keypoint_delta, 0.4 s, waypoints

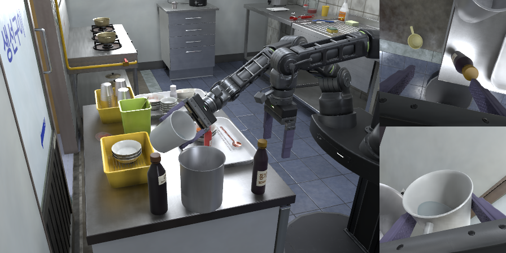R -58 538 1001, -72 28 -64, -58 -75 32, 97. L 259 560 956, 0 100 0, -27 0 96, 110. Camera 777, -1 46 89, 100 1 0

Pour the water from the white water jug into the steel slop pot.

R507502496482491510506493498 L500500501500500499500500499
